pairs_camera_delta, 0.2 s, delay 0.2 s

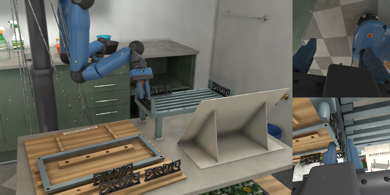R -7 -8 1282, 17 98 -11, 92 -12 36, 22. L -369 -189 2066, -26 88 40, 67 47 -58, 94. Base. Camera 1492, 2 -93 -37

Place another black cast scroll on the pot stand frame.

R: position x=-10 y=-18 z=-27 rotation rx=-0.2 ry=+11.2 rz=+0.4 grip=+6 | L: position x=+0 y=+0 z=+0 | base forward=+0 left=+0 turn_left=+0.0
